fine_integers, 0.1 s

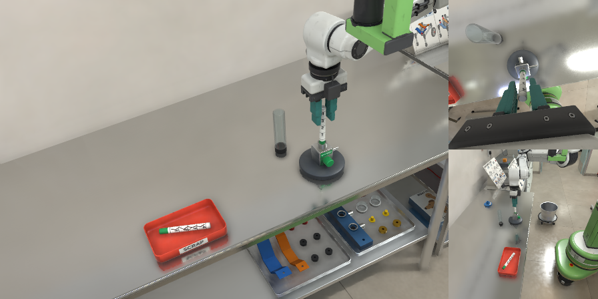R 667 120 164, 0 0 -100, -4 -100 0, 28. Base. Camera -91 631 856, 73 -24 -65, -40 -91 -12
66748,11956,16404,31404,-684,7,2762,0,0,0

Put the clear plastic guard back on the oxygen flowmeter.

66740,11961,16414,31381,-677,-11,3150,9,-2,1
